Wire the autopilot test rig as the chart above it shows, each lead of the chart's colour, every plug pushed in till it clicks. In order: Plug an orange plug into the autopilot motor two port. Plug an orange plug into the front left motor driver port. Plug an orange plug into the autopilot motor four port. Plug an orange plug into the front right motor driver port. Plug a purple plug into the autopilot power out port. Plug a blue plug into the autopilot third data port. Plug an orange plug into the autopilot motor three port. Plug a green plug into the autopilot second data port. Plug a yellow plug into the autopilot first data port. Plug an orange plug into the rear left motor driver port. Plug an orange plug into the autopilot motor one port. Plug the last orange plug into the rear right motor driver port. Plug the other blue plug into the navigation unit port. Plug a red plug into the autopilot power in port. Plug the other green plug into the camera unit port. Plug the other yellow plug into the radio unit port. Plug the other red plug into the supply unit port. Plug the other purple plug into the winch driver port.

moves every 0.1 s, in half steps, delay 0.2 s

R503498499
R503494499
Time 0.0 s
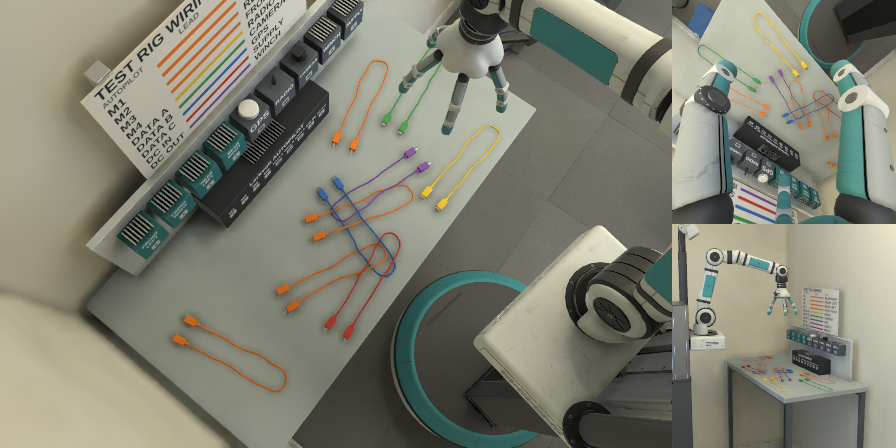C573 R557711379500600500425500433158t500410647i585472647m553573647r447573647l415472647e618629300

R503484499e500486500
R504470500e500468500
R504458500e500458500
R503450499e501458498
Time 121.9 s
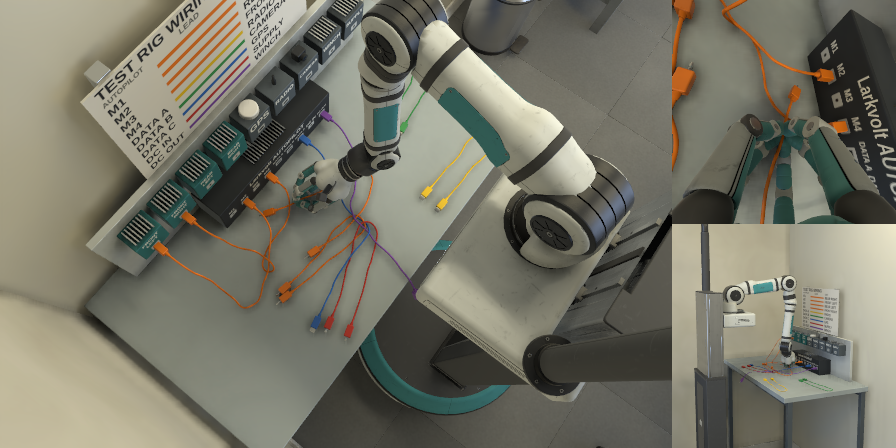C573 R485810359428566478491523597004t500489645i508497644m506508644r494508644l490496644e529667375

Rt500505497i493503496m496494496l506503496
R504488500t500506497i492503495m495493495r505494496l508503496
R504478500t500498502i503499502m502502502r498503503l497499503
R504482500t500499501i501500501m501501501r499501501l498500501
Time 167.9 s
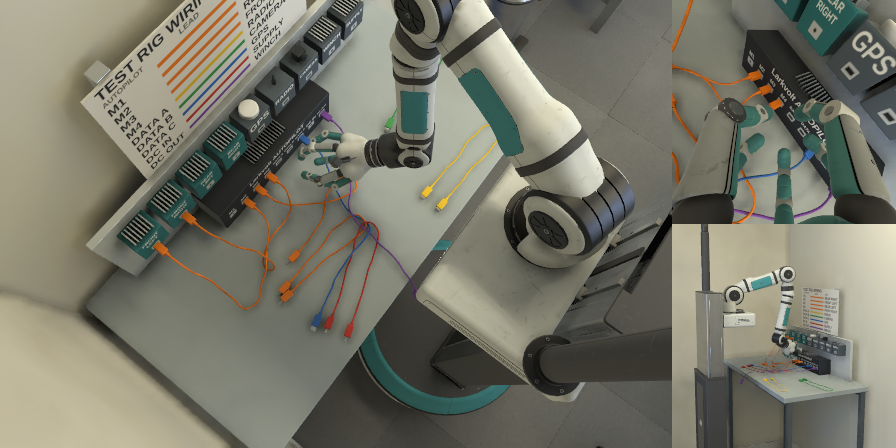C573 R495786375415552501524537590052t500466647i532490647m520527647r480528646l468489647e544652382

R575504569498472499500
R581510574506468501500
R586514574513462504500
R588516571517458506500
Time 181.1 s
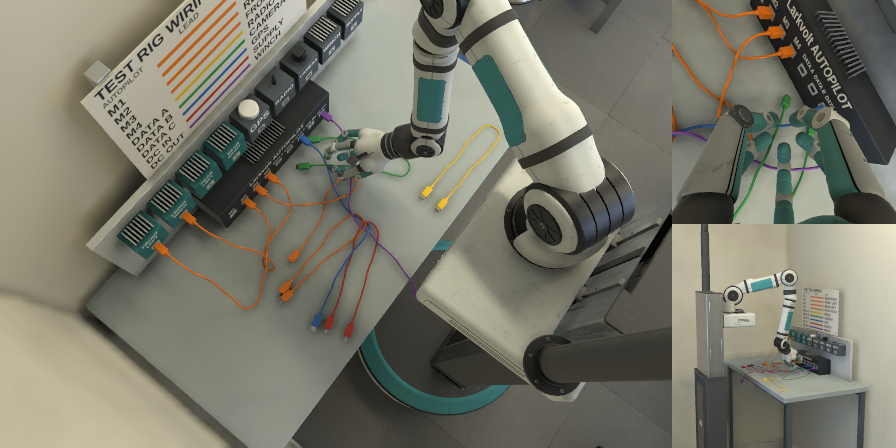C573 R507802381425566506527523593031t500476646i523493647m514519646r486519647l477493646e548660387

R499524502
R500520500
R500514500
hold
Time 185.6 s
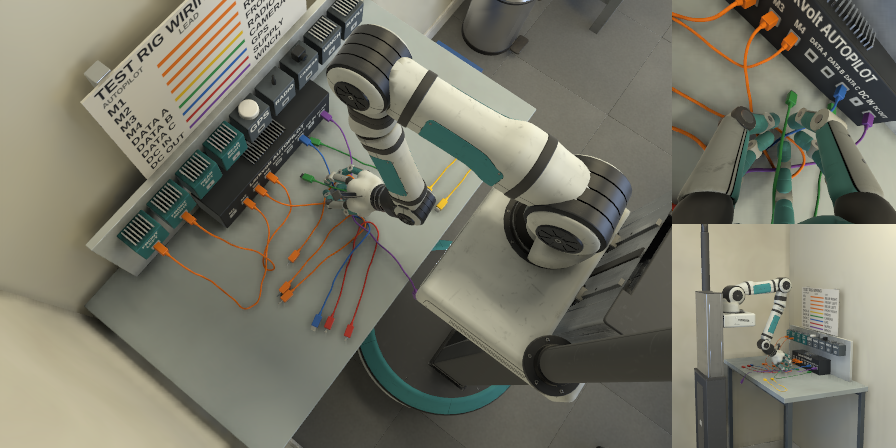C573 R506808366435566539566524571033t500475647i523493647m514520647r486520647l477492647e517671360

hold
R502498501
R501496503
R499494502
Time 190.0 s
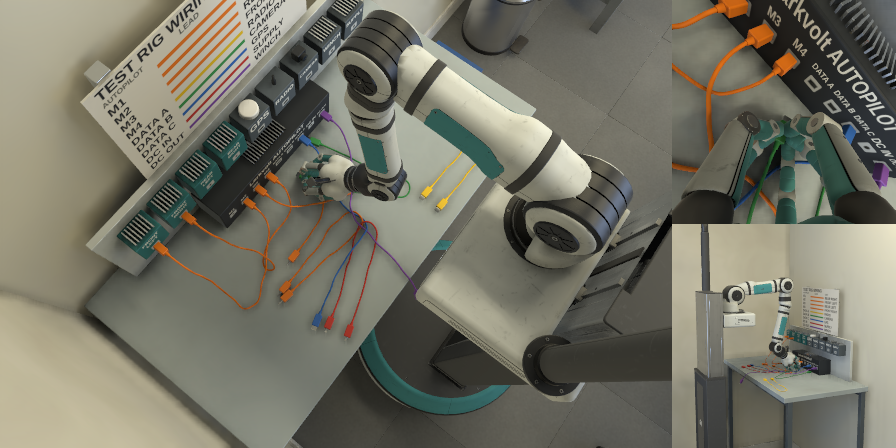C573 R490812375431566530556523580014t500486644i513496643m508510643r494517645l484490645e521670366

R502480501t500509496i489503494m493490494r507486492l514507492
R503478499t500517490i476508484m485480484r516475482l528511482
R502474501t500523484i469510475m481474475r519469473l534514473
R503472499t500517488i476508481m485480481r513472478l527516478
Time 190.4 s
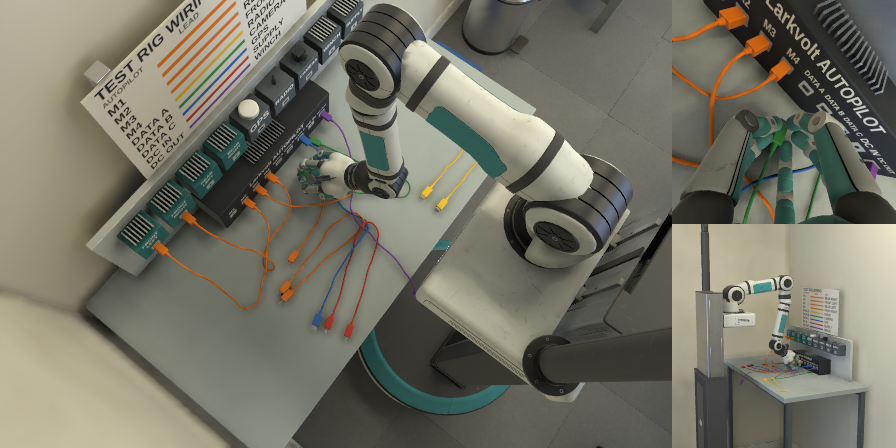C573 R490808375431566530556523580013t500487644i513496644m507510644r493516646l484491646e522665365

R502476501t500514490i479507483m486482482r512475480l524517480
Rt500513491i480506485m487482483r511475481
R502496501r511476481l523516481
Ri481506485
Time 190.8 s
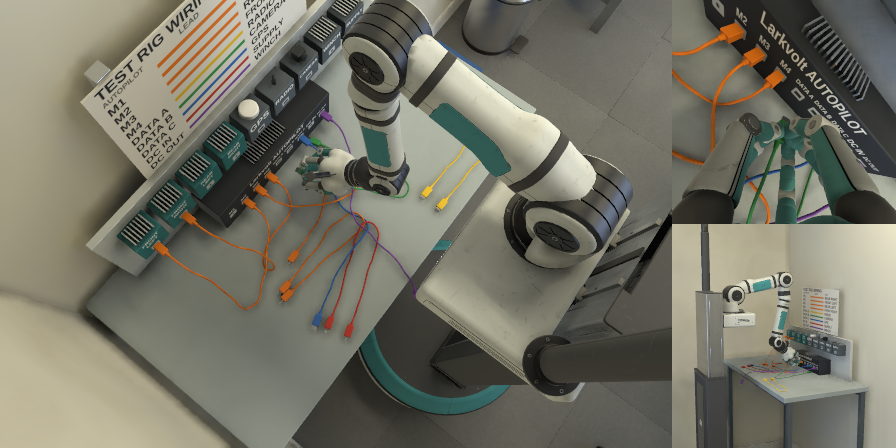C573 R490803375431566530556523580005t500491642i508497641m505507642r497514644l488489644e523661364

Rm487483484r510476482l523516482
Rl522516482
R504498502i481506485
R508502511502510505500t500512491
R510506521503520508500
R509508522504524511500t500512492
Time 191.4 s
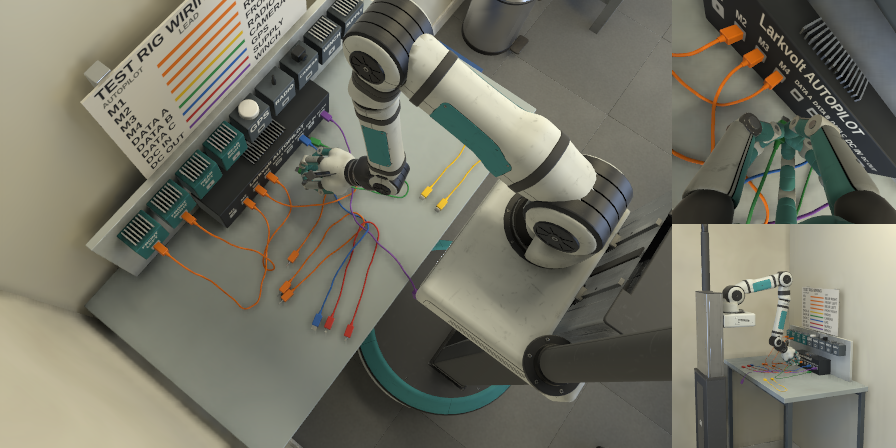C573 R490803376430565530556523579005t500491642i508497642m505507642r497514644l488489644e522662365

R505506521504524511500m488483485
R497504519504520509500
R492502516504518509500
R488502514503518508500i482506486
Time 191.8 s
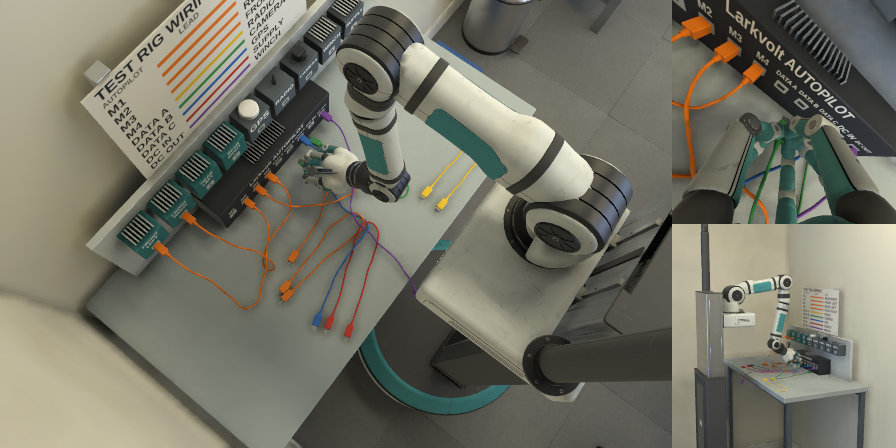C573 R491805381432559544567526569005t500491642i508497642m506507642r497514644l488489644e519668362

R485502512502516505500l522516483
R489500508r509477483
R499498502502502501500m488484485
Rl521516483
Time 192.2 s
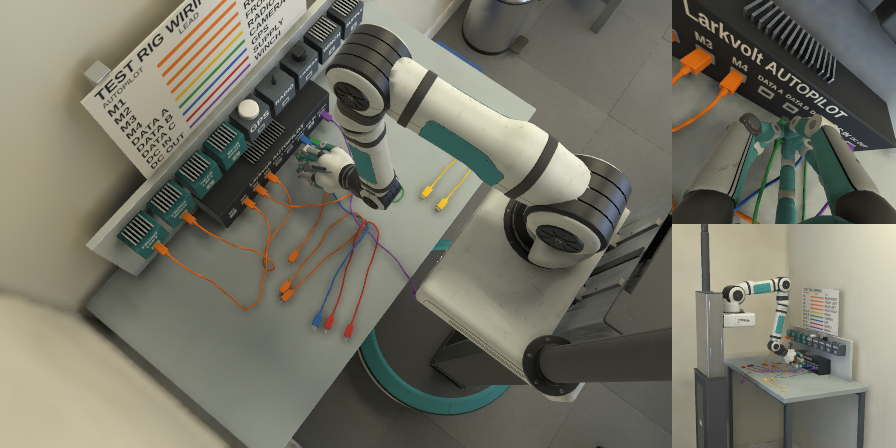C573 R487805384435555553574528561005t500491642i508497642m506507642r497514644l488489644e516670358

hold
R502498501t500511492
R498498504
R496498507502498501500
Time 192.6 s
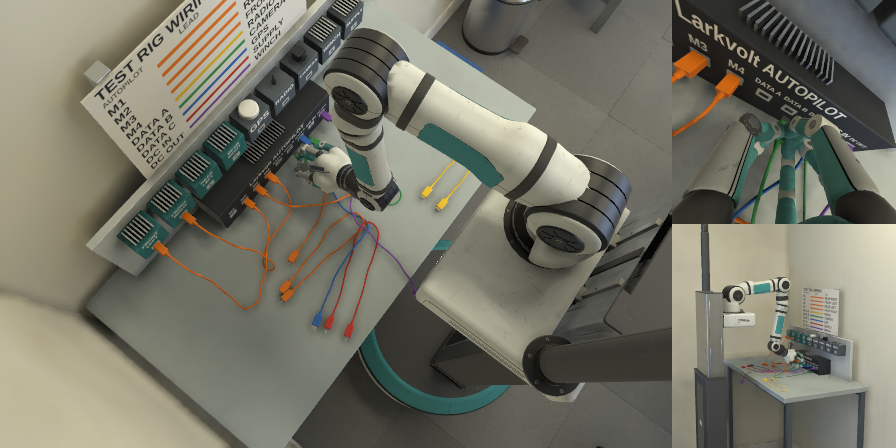C573 R487805384435554553574528561005t500491642i508497642m506507642r497514644l488489644e516670358

R496498507
R495498506
R495498506
R495498506
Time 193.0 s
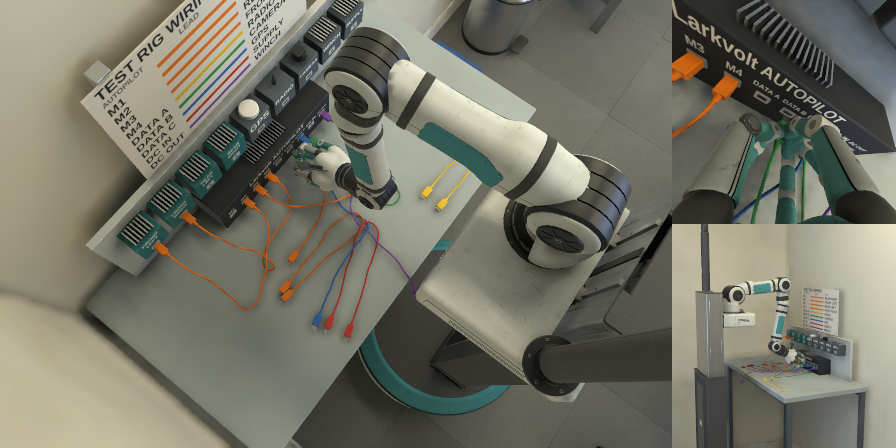C573 R486805385435554553573528562006t500491642i508497642m506507642r497514644l488489644e516670359

R491496509
R488496510
R491498509t500512492
hold
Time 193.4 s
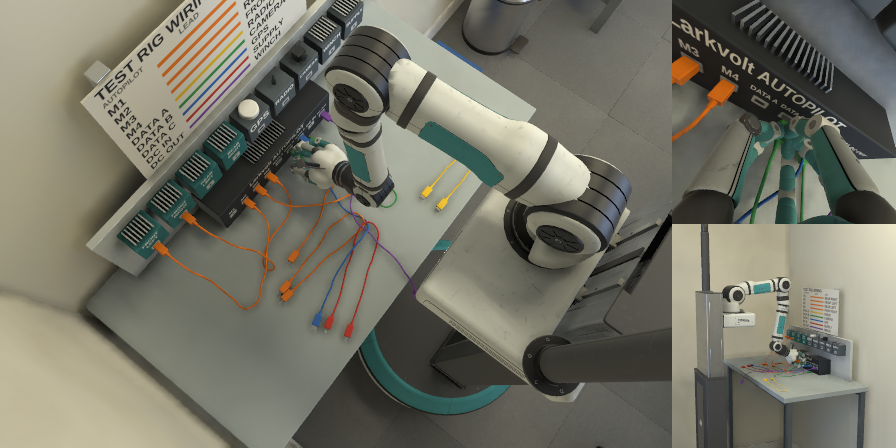C573 R484805386435554553573528562006t500491642i508497642m505507642r497514644l488489644e516670359

hold
R487498512497500496500l522517482
R483496516495500493500t500515490i478507482m486480481r512474479l525518478
R480494517496500496500t500515489i478507481m486480480r512473478l526518477
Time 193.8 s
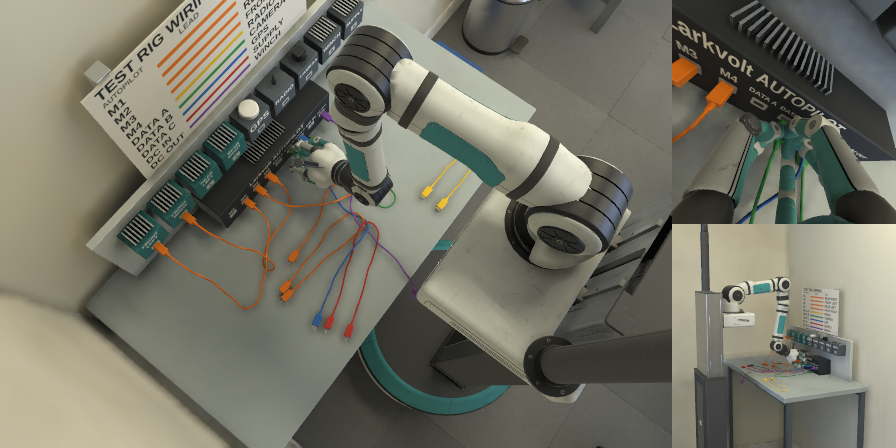C573 R484805387435555553574527562006t500491642i508497642m505507642r497514644l488489644e517669359

R483498516497500496500
R484498514i478507481m485479480r513473478l527517477
hold
hold
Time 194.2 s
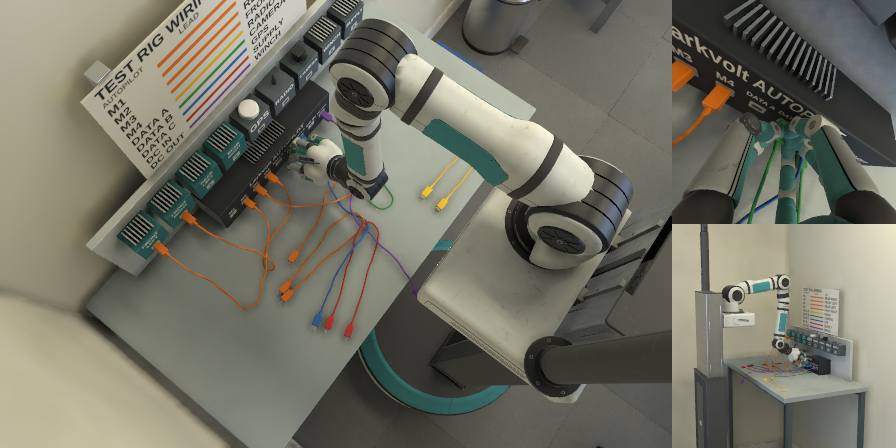C573 R483805388438560551575526561006t500491642i508498641m505508642r497514644l488489644e518666359

R495498506t500508495i488504492m492489491r507485490l515509490
R503500499t500501500i499500500m500499500r500499500l501500500
R506500496t500499500i501500500m500501500r500501500l499500500
R508498497t500499500m500501500
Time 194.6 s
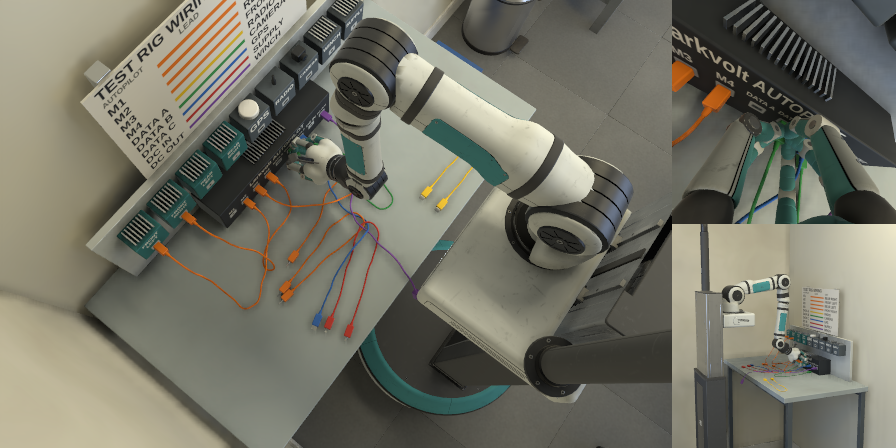C573 R483805387438559551575526561007t500491642i509497642m506508642r497515644l488489644e517666359

R512498495t500499499m500501499r500499499l500500499
R515498492i500500499m500501499r500499499l500500499
R517498488t500496500i504499499m503504500r497502499l496500499
R520496488t500495502i504498502m503504502r496500501l497502501
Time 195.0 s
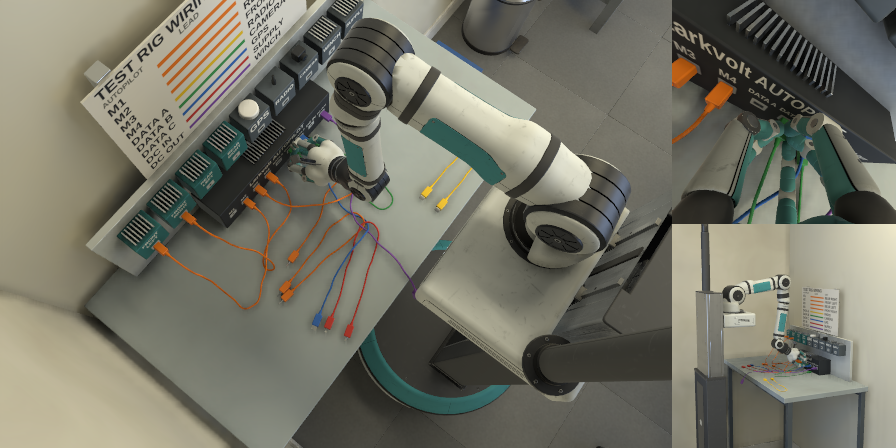C573 R485805386438559551575526561011t500488642i511497642m507510642r495517645l486488645e517666359

R524492483t500490503i509497503m506508503r494503501l492503501
R529488479t500488503i512496504m507510503r491505502l490502502
R538484474t500486502i514496502m508511502r491507501l488500501
R543478472496502500500t500496501i505498502m503503502r496501501l497501501
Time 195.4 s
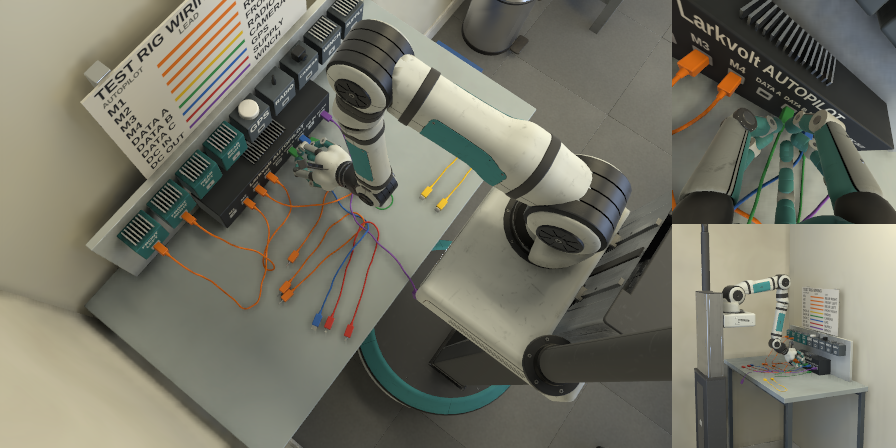C573 R489803382437559551575526561026t500479645i519494645m512517645r489519646l479491645e517666358

R555470471487506496500t500497501i504499501m503503501r497502501l497501501
R567466473475510492500t500496501i505498501m503504501r497503501l496500501
R581470480463514488500t500493500i507498500m504506500r496506500l494499500
R587478488457520487500t500494500
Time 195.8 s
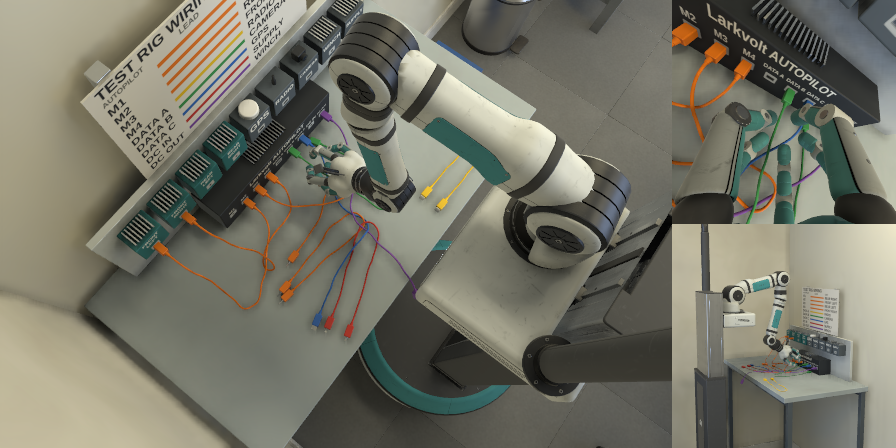C573 R501798376442566547578530555040t500472647i526492646m516522646r484523647l473491647e520657358

R586486494455522487500l497499500
R581492496455522487500
R565502499462520487500
R547510499471516487500
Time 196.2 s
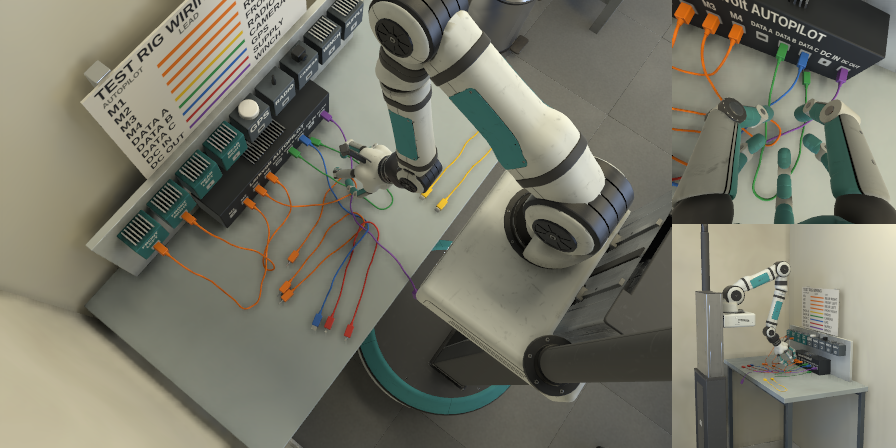C573 R520795373455584530588536531051t500466647i532490646m520527646r480528647l468490647e534642367

R528522498482510491500
R514528498491504496500
R507518499
hold
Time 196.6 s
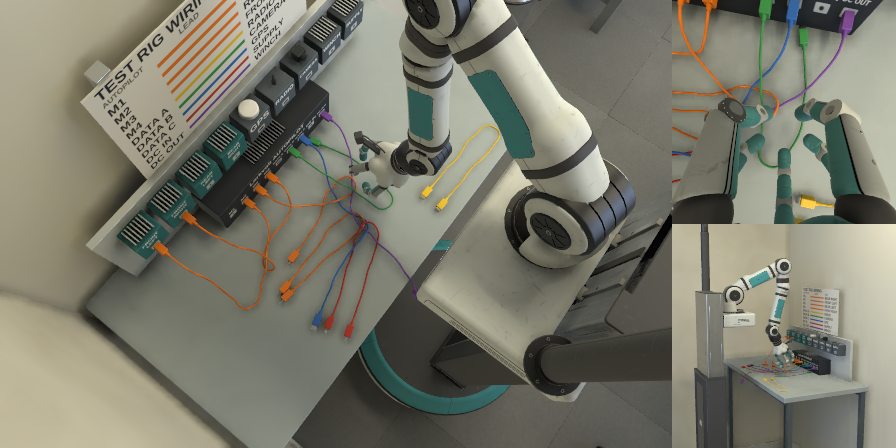C573 R527800372462590520592534518052t500466647i532490646m520527646r480528647l468490647e539643372

hold
hold
R502520501
R502540501
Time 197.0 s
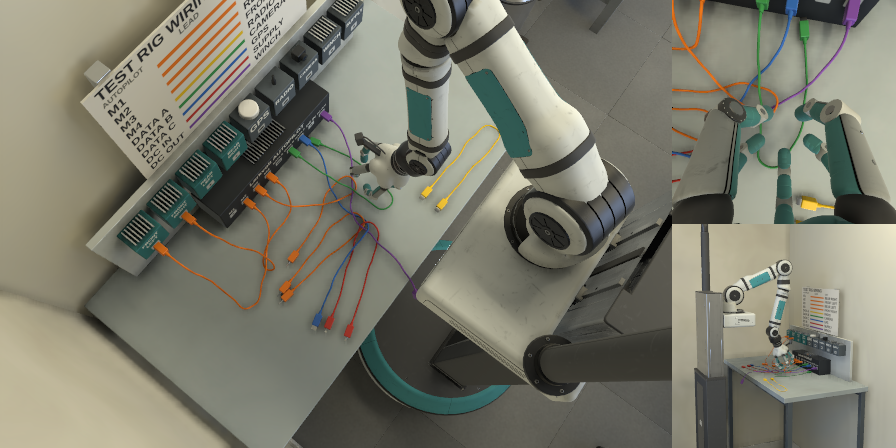C573 R527800373463591520592534518052t500466647i532490646m520527646r480528647l468490647e539643373

R503544499
R503536499
R503526499
R503518499
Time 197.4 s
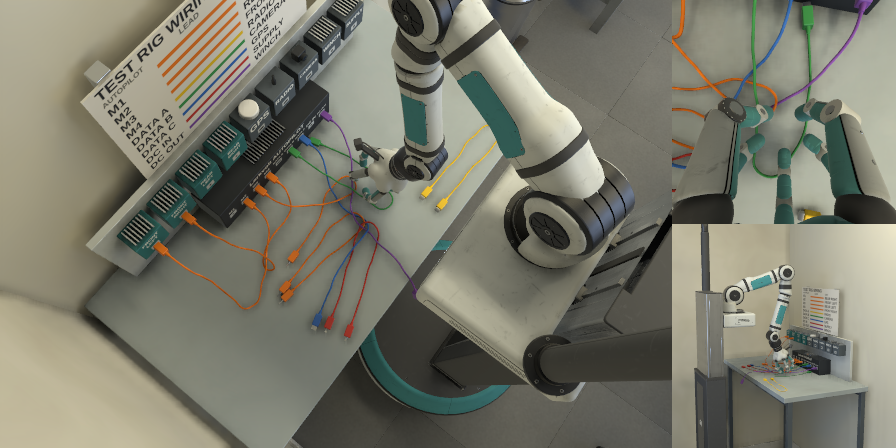C573 R527809373463591520592534518052t500466647i532490646m520527646r480528647l468490647e536653376

R507508504
R517500511
R529498519
R537498525
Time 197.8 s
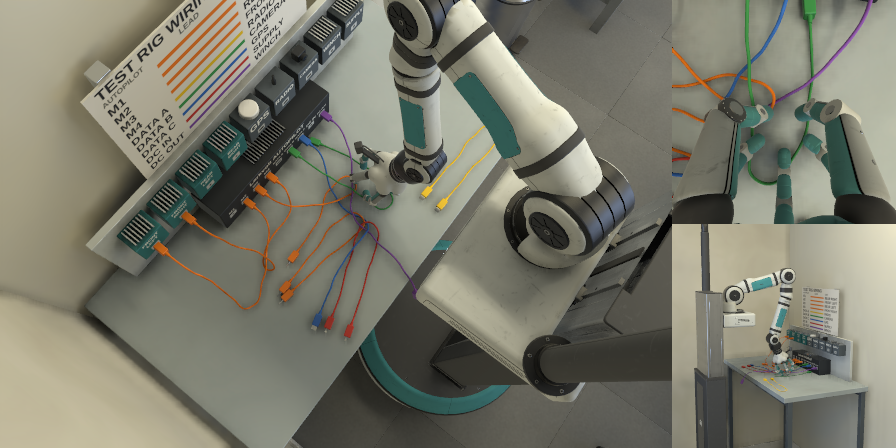C573 R528812374463591520592534518051t500466647i532490646m520527646r480527646l468490647e538656378

R546498530
R548498533
R550500534
R548500533
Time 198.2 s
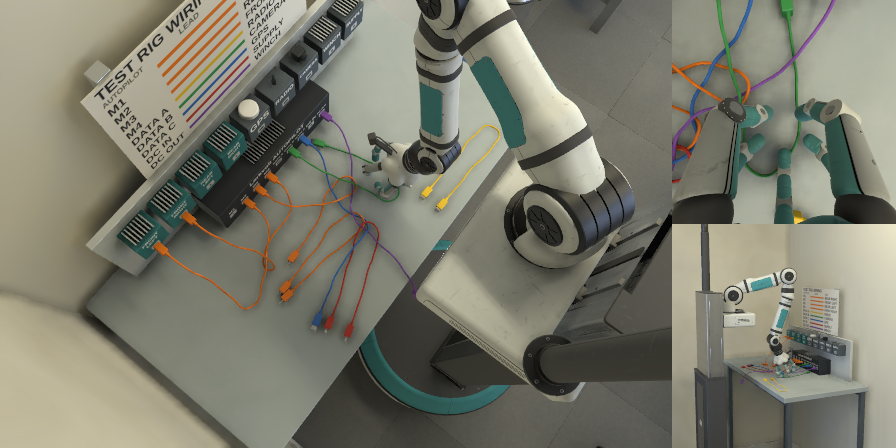C573 R537812380463591520592534518051t500466647i532490646m520527646r480527646l468490647e550656387

R546498532
R544498533
R544500533
R545500536
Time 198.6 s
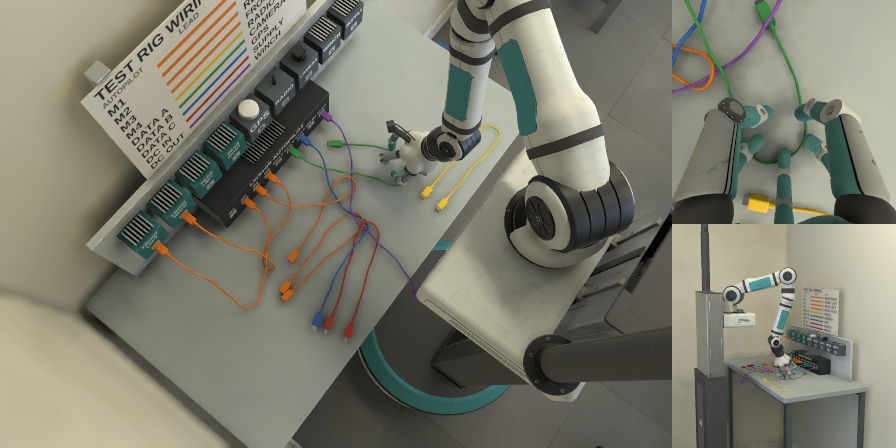C573 R547812388463591520592534518051t500466647i532490646m520527646r480527646l468490647e565655393

R546498537r499501500
R546498534
R541498530r499502501
R535498524r499503501
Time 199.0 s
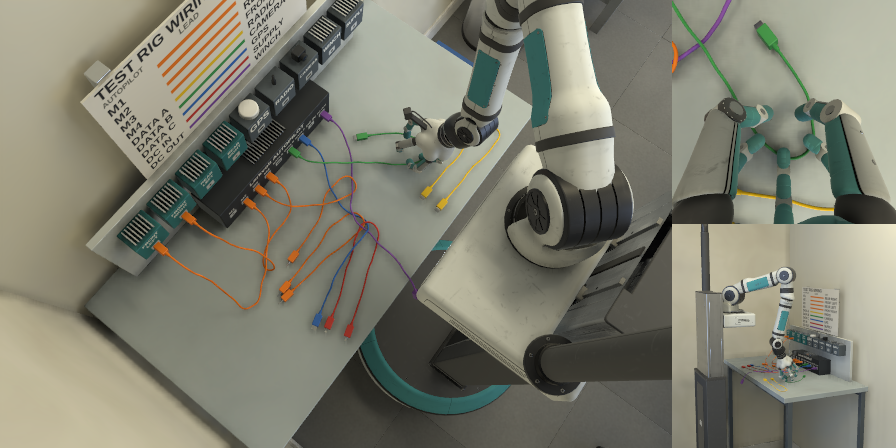C573 R557812396462590520592534518051t500466647i532490646m520527646r480525646l468490647e579654396

R524498519
R513496509r499505501
R505482503
R503466499r499505501
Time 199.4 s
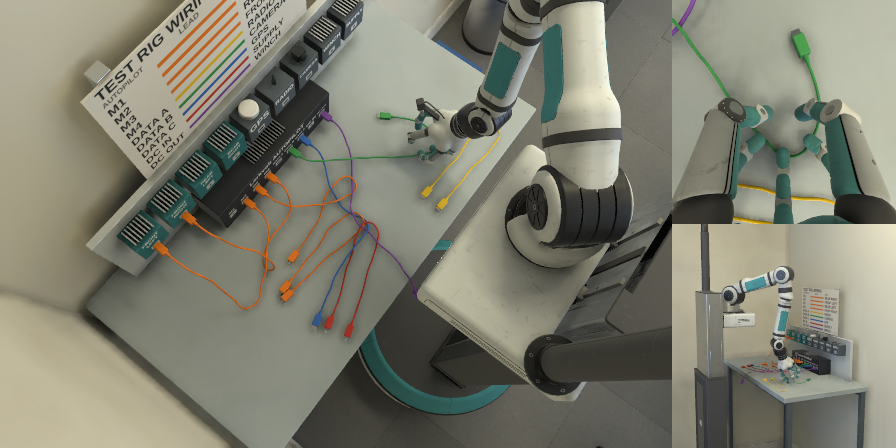C573 R563811400462591520592534518051t500466647i532490646m520527646r480526646l468490647e585653397

R501450498r500501500
R501446498r501499500
R501464498r501498500
hold
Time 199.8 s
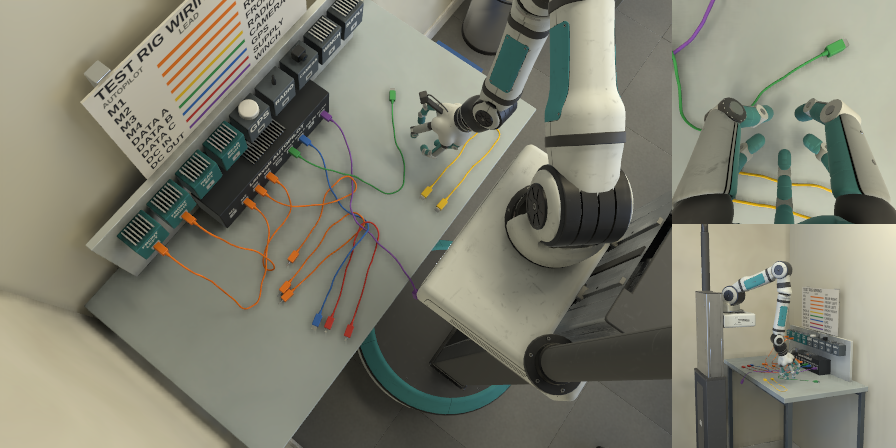C573 R563802400463591520592534518053t500466647i532490646m520527646r479529647l468490647e586644392

hold
hold
hold
hold
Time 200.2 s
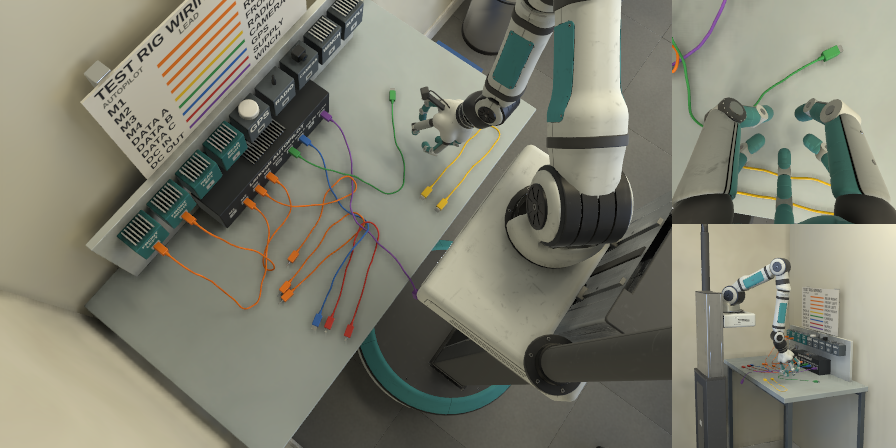C573 R563801400463591520592534518052t500466647i532490646m520527646r480528647l468490647e586642392

R499498497
R497498496
hold
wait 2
R501486498500496500500
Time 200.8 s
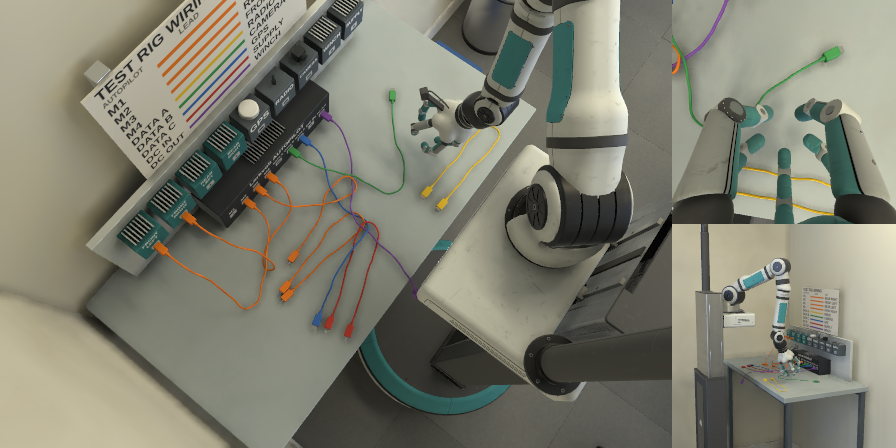C573 R562801400463591520592534518052t500466647i532490646m520527646r480528647l468490647e586642392

R502474496501492503500
R502472492504482504500
R504480487506472505500
R504488482507464508500
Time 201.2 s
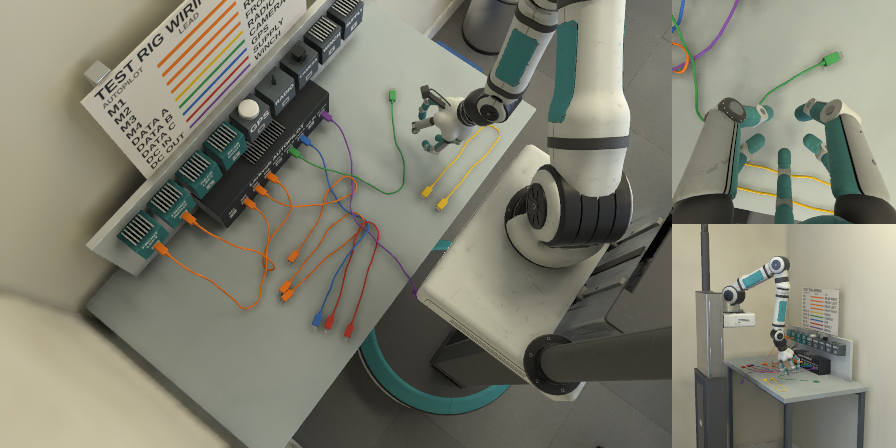C573 R562796399460590518590535525052t500466647i532490646m520527646r480528647l468490647e588639390

R505494480508458511500
R505498476509454513500
R505500471511452514500
R505500469511450514500
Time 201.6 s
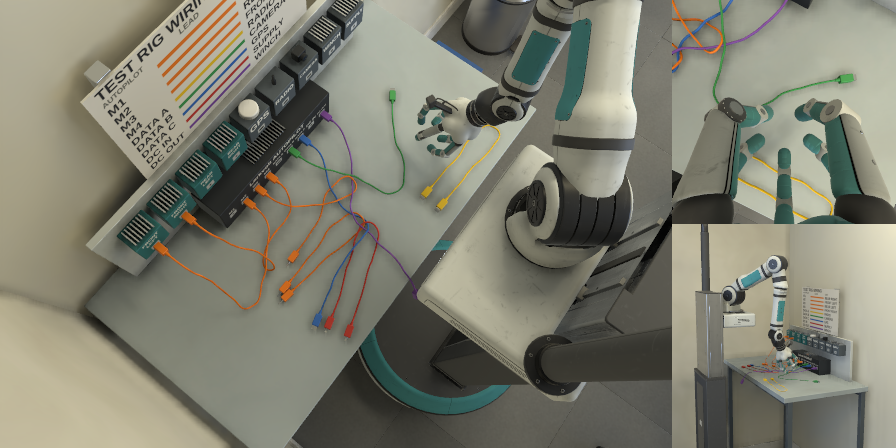C573 R563795395449585510575539554052t500466647i532490646m520527646r480528647l468490647e595640390

R505500469511450514500
R506500470511450514500
R507502468509450513500
R509502469509450513500
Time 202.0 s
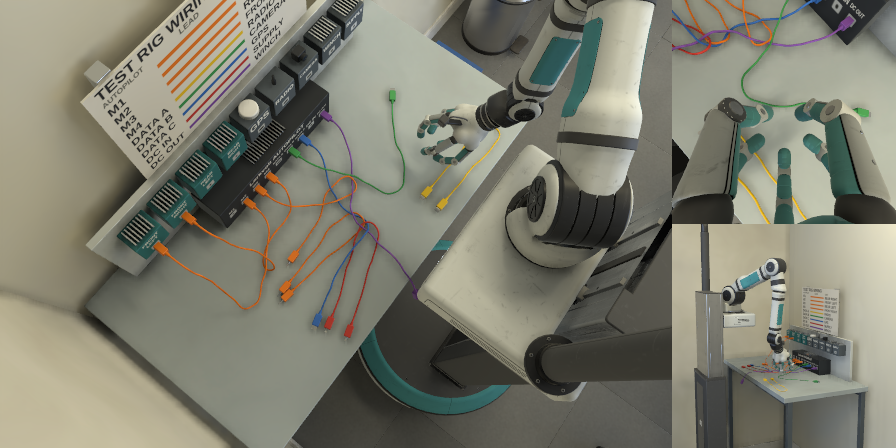C573 R564795388439579495544539581052t500466647i532490646m520527646r480528647l468490647e602644392

R510504467506448514500
R507504468506448514500
R506504470509450513500
R505502471509450513500
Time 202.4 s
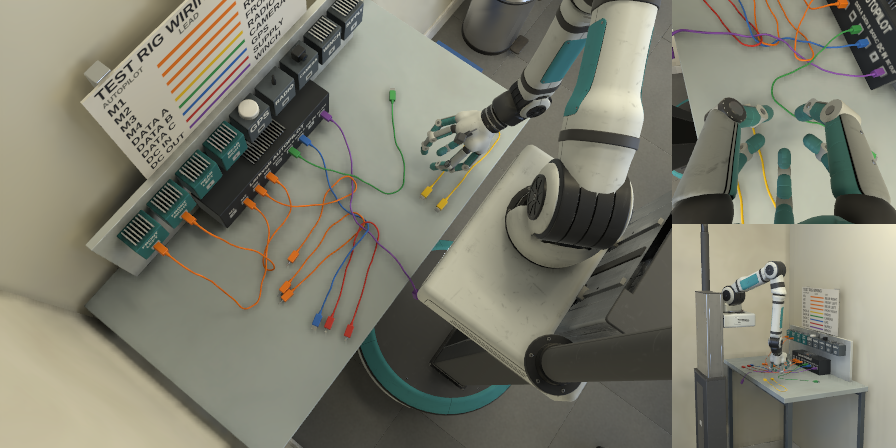C573 R566796380436573475505537593052t500466647i532490646m520527646r480528647l468490647e605648394

R505502473506450514500
R504502475506452514500
R503504477505456512500
R502506479504462511500
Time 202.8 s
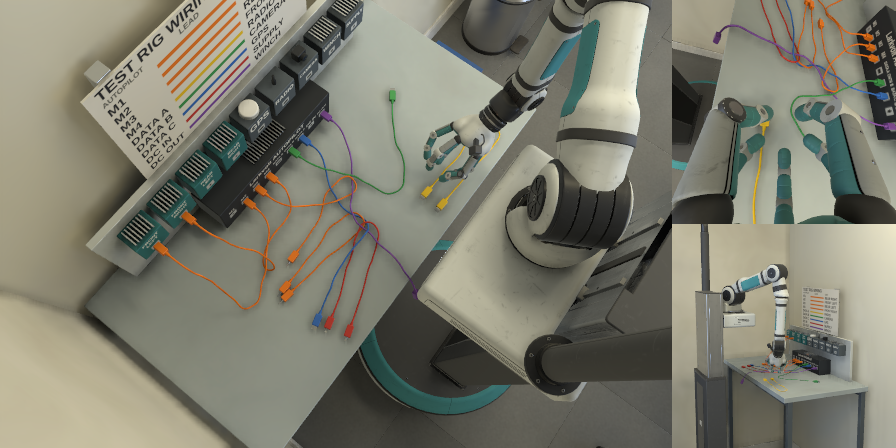C573 R567796374441568456467529590052t500466647i532490646m520527646r480528647l468490647e603652396

R501510480502468510500
R498514481502476505500
R495514484503486504500
R496508489501494503500
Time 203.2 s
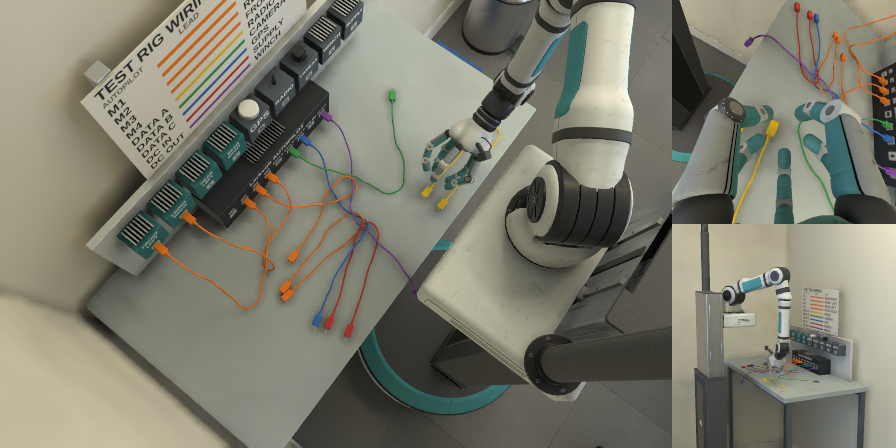C573 R567799370449566444444524579052t500466647i532490646m520527646r480528647l468490647e599656398

hold
R501500498
hold
R499500497
R493506496
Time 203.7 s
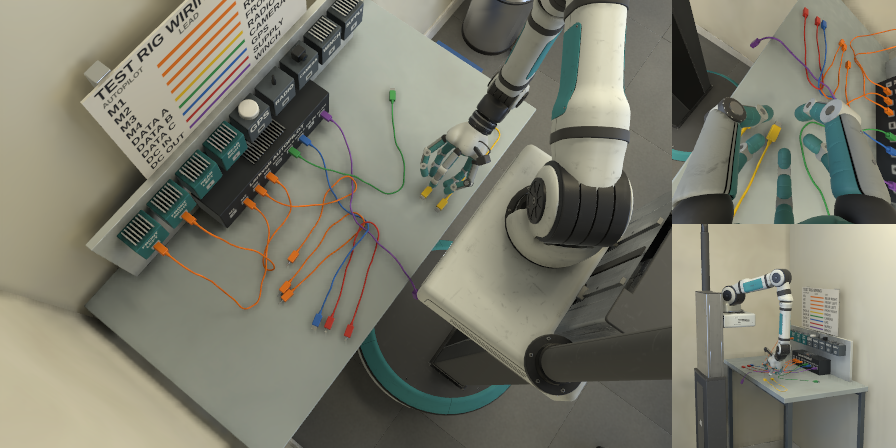C573 R567800368450565443441523578052t500466647i532490646m520527646r480528647l468490647e598657398

R487516494
R484526492500498500500
R484530492
R487530491
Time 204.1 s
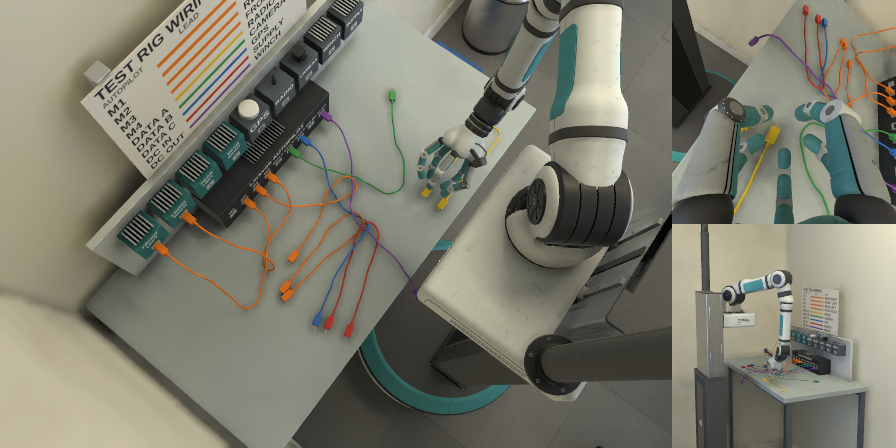C573 R564803368451565442441523577052t500466647i532490646m520527646r480528647l468490647e595661399

R492528494
R497522496
R499514497t500502500i499500500m499499500r501498500l502500500
R500508500t500505500i495501500m497496500r503495500l505501500
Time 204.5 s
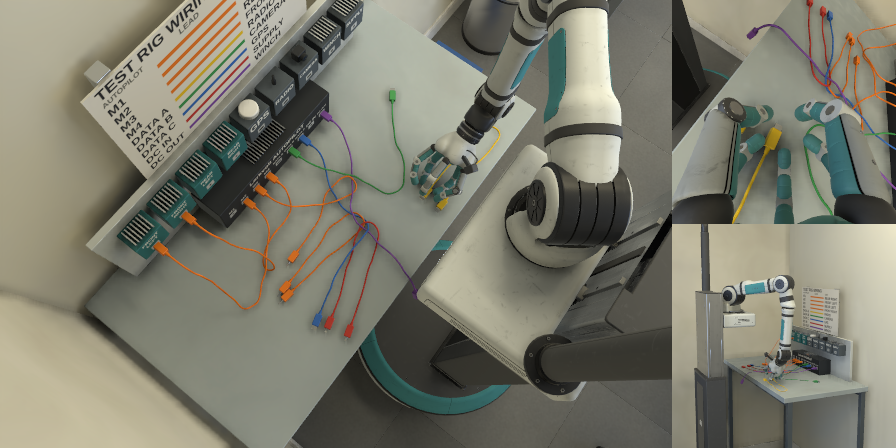C573 R562810367451565442441524577052t500466647i532490646m520527646r480528647l468490647e593667401

R501506498t500508500i492502500m495493500r505493500l508503500
R500506496t500510500i490503500m494491500r505491500l510504500
R500506496t500511500i489504500m494491500r505491500l509504500
R501504498t500506497i491503496m495492496r505492496l509504496
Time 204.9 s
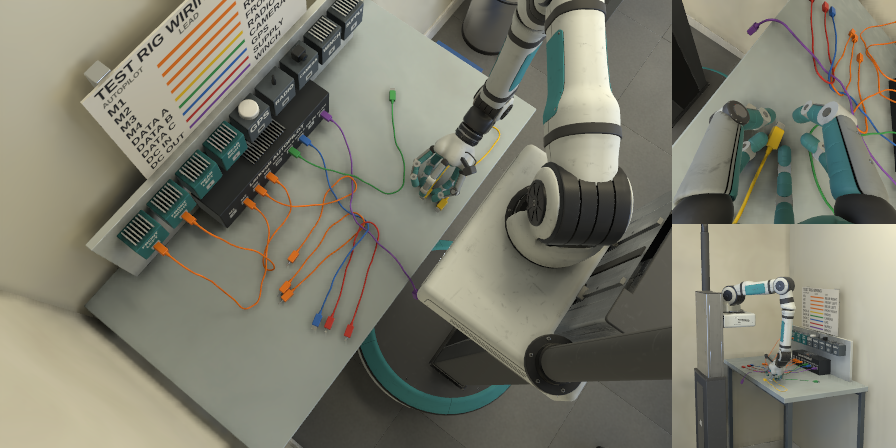C573 R562811367451565442441523577037t500473647i526491647m516522647r485522647l475491647e593669401

R500502500t500512493i482506489m489485489r511483489l518507489
R501502498t500517487i475508480m484478480r516475479l527511479
R501502498t500516490i478507484l525512481
Rt500511493i486505489m490486488r509478483l520514483
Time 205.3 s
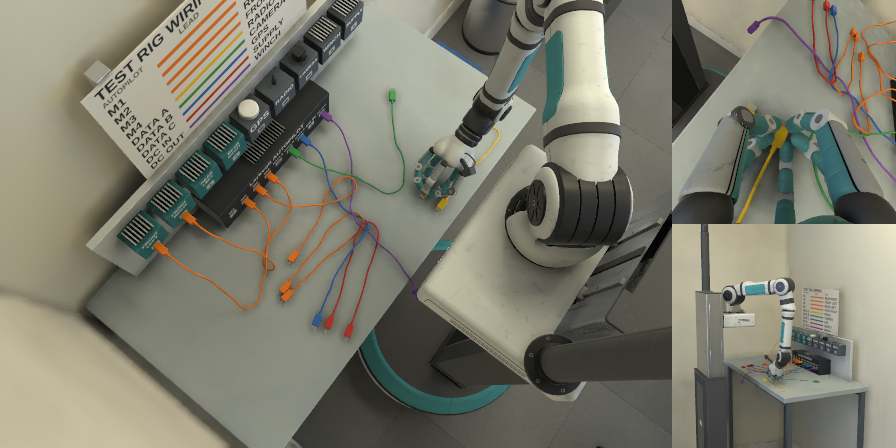C573 R562812367451565442441523577010t500487641i509496638m506508639r496515642l487490642e593670402

Ri489505492
hold
R501496498
R501490498
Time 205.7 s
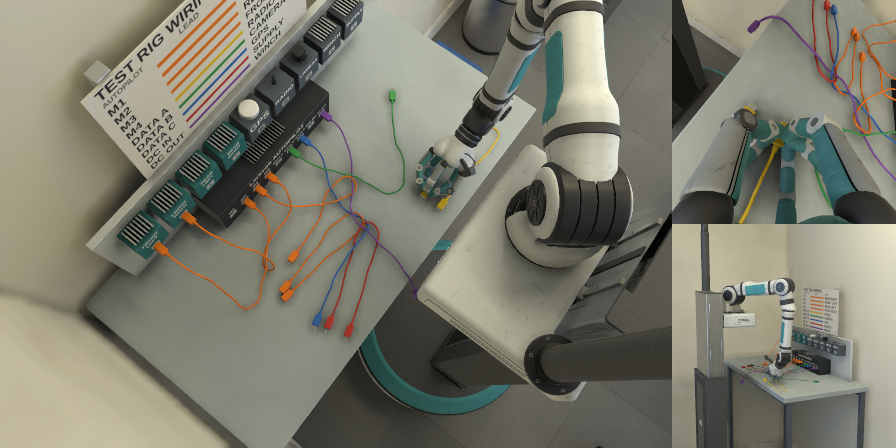C573 R562813367451565442441523577008t500489639i506497636m507508639r497514641l488489641e593670402

R499482497
R495472497500504500500
R487466498502508501500
R476466499504518502500
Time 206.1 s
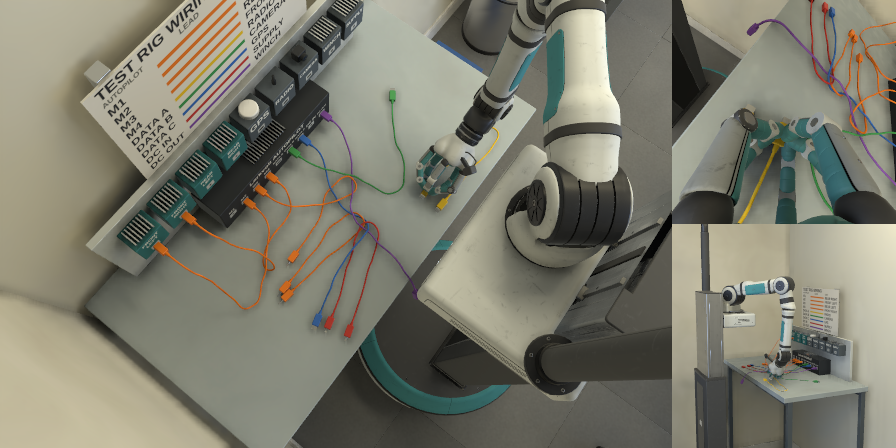C573 R562809367450565443442523578008t500489639i506497636m507508639r497514641l488489641e593666401

R462466496502530501500
R450470497502538501500
R442476500502544501500
R438480498500548500500
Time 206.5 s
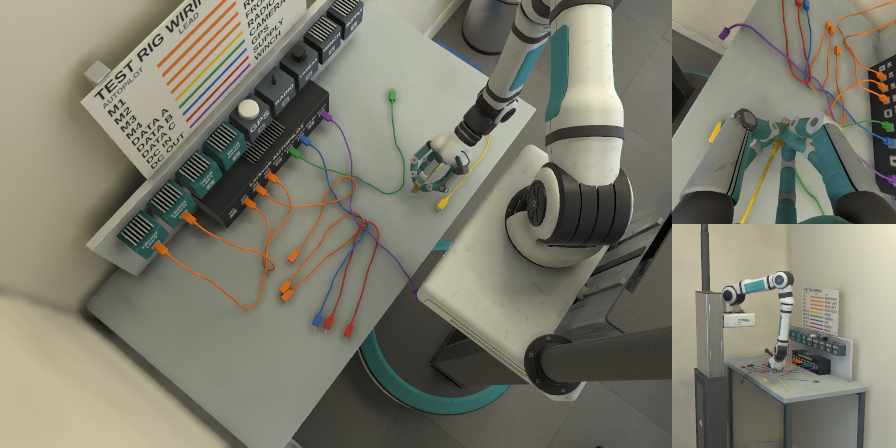C573 R553802367439566456459522588008t500489639i506497636m507508639r497514641l488489641e591659399

R435482496497548496500
R428484495497546496500
R424484495496544498500
R419484497498542499500
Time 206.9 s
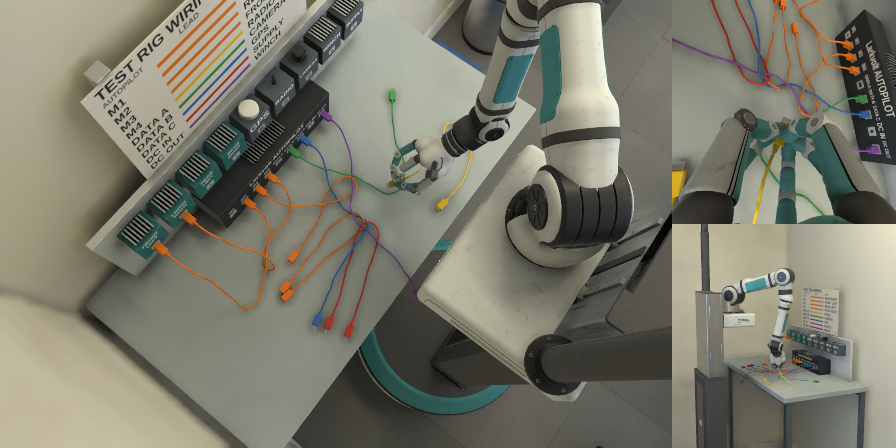C573 R538798367429567478492524597008t500489639i506497636m507508639r497514641l488489641e580656397

R412480501499540497500
R405470511502540496500
R401462524504538496500
R399456532502538496500
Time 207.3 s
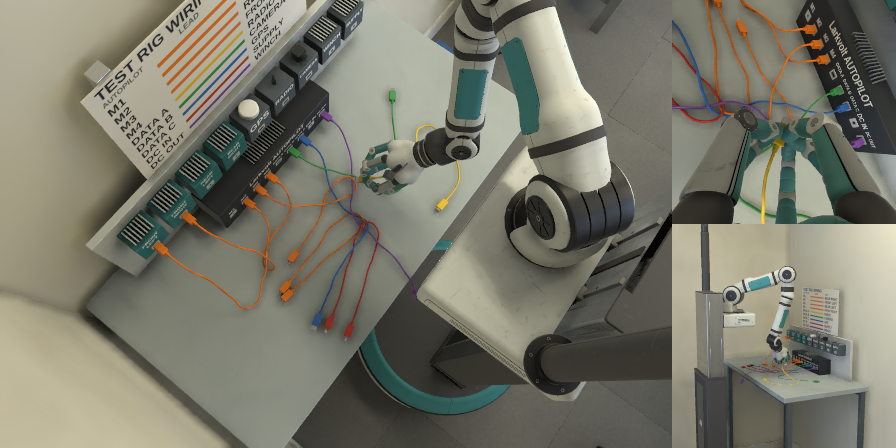C573 R519794369428569499523524594008t500489639i506497636m507508639r497514641l488489641e555651388

R397454536499538497500
R396476520496542503500
R399508501495546511500
R421544483499544515500
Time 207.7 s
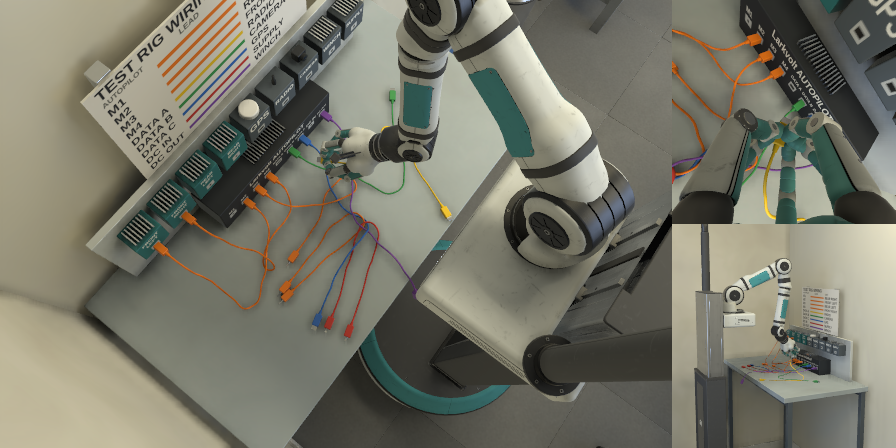C573 R496786376432571520550525583008t500489639i506497636m507508639r497514641l488489641e536640367

R453568474508540515500
R479574480514534512500
R490566493518526509500i489504492
R489544508513516504500
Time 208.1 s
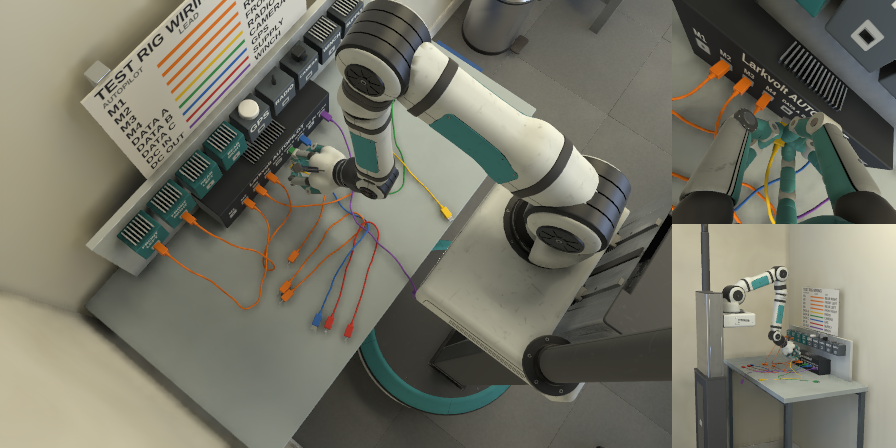C573 R483799373435563542570528566008t500489639i506497636m507508639r498514641l488489641e516658352

R482522518508508502500
R488508514
R497500505
hold
